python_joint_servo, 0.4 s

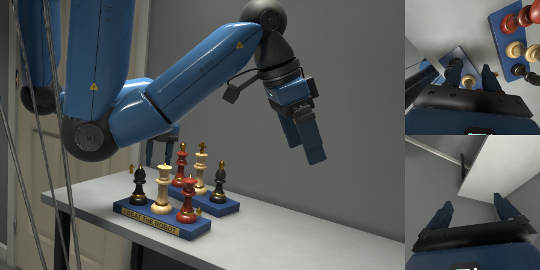R joints 26 -10 144 0 -107 4, 375 -358 328, 41 -20 -89, 49 87 3, 94. L joints -9 -5 109 -10 -101 -104, 411 199 147, 6 16 -99, 93 -36 0, 45. Torso joints 831. Base. Camera -178 -814 467, 58 79 -19, 81 -57 10
right.servo_j([0.449, -0.179, 2.521, -0.001, -1.866, 0.070])
right.gripper.move(0.094)
left.servo_j([-0.163, -0.091, 1.894, -0.172, -1.766, -1.817])
left.gripper.move(0.045)
torso.move(0.831)
base.move(0.000, 0.000, 0.000)

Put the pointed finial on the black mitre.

left.servo_j([-0.150, -0.010, 1.784, -0.148, -1.783, -1.520])
left.gripper.move(0.033)
